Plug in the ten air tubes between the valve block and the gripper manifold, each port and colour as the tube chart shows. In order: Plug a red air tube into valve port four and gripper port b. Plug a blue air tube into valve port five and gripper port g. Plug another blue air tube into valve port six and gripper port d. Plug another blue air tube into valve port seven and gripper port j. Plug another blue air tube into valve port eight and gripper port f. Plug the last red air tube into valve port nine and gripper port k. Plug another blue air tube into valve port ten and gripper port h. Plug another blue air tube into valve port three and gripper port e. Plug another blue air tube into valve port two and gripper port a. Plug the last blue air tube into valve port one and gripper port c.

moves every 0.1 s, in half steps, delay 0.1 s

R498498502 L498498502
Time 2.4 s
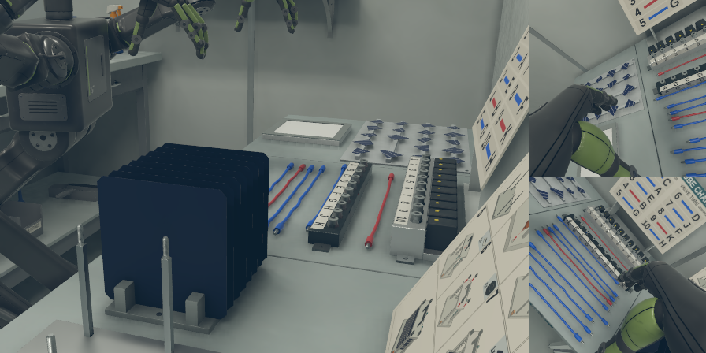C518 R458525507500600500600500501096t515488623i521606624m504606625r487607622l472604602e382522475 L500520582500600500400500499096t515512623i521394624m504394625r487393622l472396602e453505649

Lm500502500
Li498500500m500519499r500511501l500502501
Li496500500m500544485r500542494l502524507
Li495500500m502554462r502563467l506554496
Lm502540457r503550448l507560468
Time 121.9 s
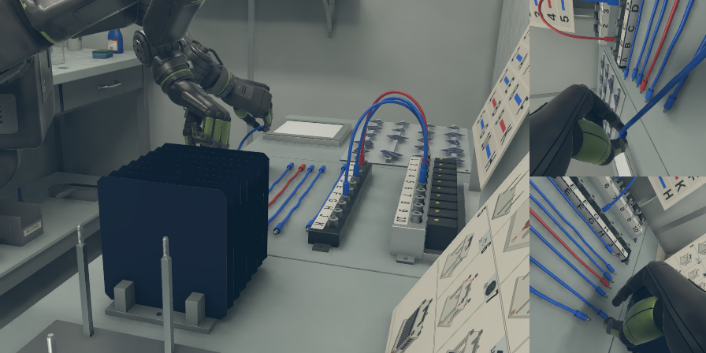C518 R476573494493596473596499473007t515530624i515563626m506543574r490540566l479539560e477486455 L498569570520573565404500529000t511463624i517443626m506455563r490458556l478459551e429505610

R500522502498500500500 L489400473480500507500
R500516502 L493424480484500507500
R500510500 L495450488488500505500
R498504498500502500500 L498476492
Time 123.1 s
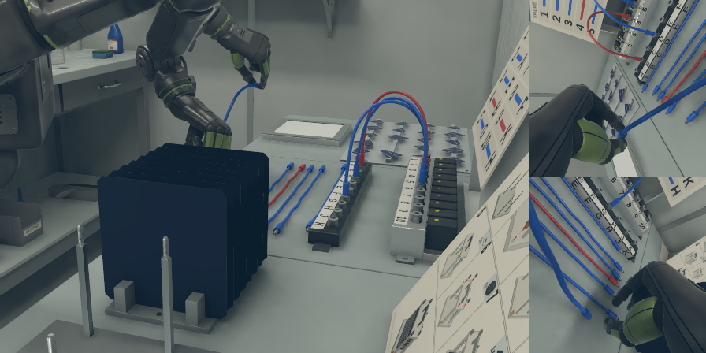C518 R476578495493596472596499472007t515530624i515563626m506543574r490540566l479539560e478489457 L496549564516583553404499529000t510462624i516442626m506455563r490457556l478459551e424498611

hold
hold
hold
hold
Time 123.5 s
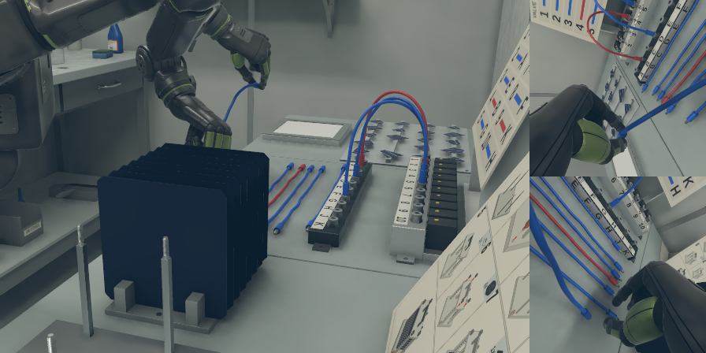C518 R476578495493596472596499472007t515530624i515563626m506543574r490540566l479539560e478489457 L496549564516583553404499529000t510462624i516442626m506455563r490457556l478459551e424498611

hold
hold
hold
hold
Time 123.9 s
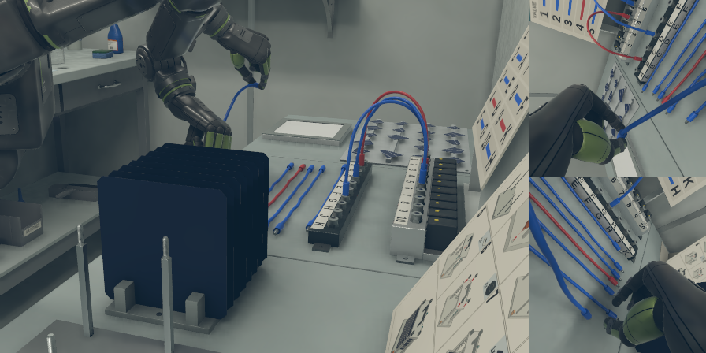C518 R476578495493596472596499472007t515530624i515563626m506543574r490540566l479539560e478489457 L496549564516583553404499529000t510462624i516442626m506455563r490457556l478459551e424498611

hold
hold
hold
hold
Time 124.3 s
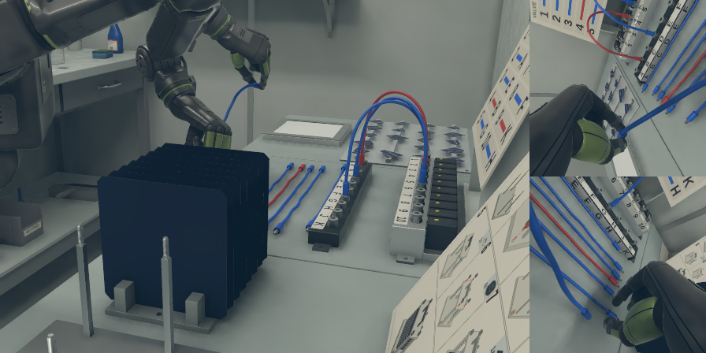C518 R476578495493596472596499472007t515530624i515563626m506543574r490540566l479539560e478489457 L496549564516583553404499529000t510462624i516442626m506455563r490457556l478459551e424498611

hold
hold
hold
hold
hold
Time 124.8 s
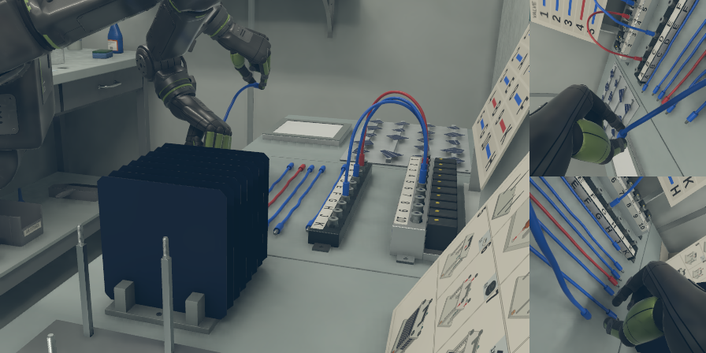C518 R476578495493596472596499472007t515530624i515563626m506543574r490540566l479539560e478489457 L496549564516583553404499529000t510462624i516442626m506455563r490457556l478459551e424498611

hold
hold
hold
hold
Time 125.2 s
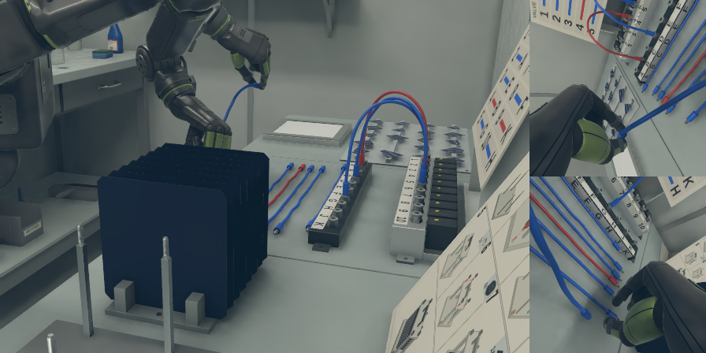C518 R476578495493596472596499472007t515530624i515563626m506543574r490540566l479539560e478489457 L496549564516583553404499529000t510462624i516442626m506455563r490457556l478459551e424498611

R496518502502490500500e512524495
R494538504504480500500e518548497
R494550504504476500500e522558493
R494552504504476500500e520564493
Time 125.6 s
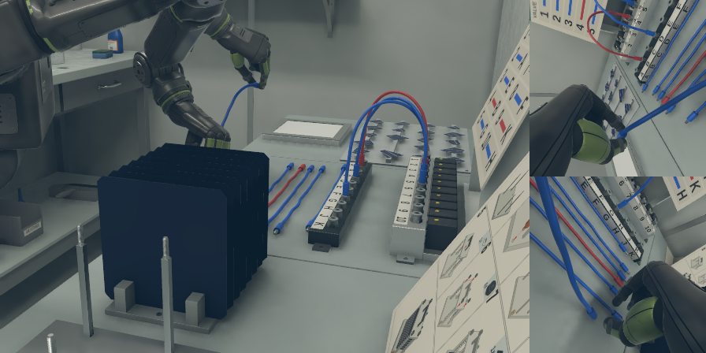C518 R476585496496596472599499484007t515530624i515563626m506543574r490540566l479539560e481497456 L496549564516583553404499529000t510462624i516442626m506455563r490457556l478459551e424498611

R496540502502486500500e514548495
R496524500
hold
R498500500
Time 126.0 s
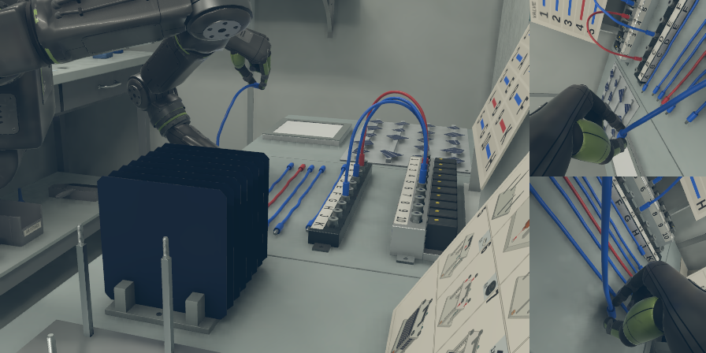C518 R475591496498596473599500490007t515530624i515563626m506543574r490540566l479539560e483504457 L496549564516583553404499529000t510462624i516442626m506455563r490457556l478459551e424498611

hold
hold
hold
Rt500505500i501493500
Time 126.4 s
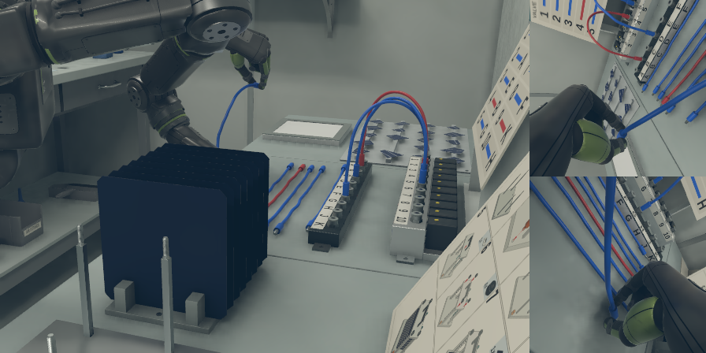C518 R475591497498596473599500490007t515530624i515563626m506543574r490540566l479539560e483504457 L496549564516583553404499529000t510462624i516442626m506455563r490457556l478459551e424498611

R500498498
Rt500505500i501493499
Rt500501500i501495500
Rt500506498i501492497r500500499l500500499
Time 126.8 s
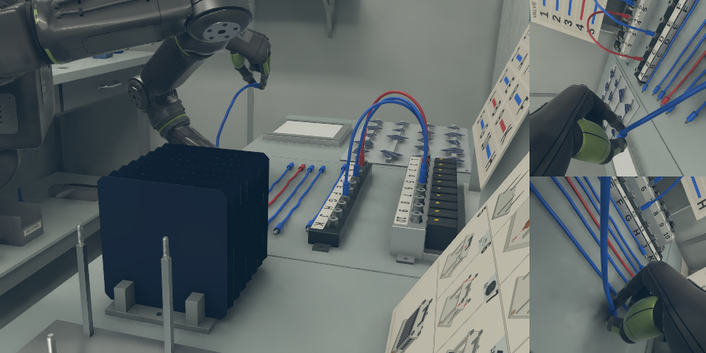C518 R475591496498596473599500490001t515534625i516557627m506543574r490540566l479539560e483504456 L496549564516583553404499529000t510462624i516442626m506455563r490457556l478459551e424498611

Rt501513495i502486494m500500497r500500497l500500497
Rt502518493i503483492l501500497
Rm500500497r500500497
Rm500500497r500500497l501501498
